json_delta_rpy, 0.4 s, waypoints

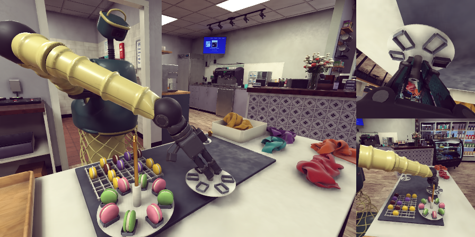R 933 -137 897, 35 50 -79, -83 56 -1, 20. Camera 1190 -568 1180, -66 71 -24, 73 68 2

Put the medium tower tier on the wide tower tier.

{"arm": {"position": {"x": -9.4, "y": -26.6, "z": 137.2}, "rotation": {"roll": 0.1, "pitch": -0.4, "yaw": 7.3}, "grip": 0.00}}
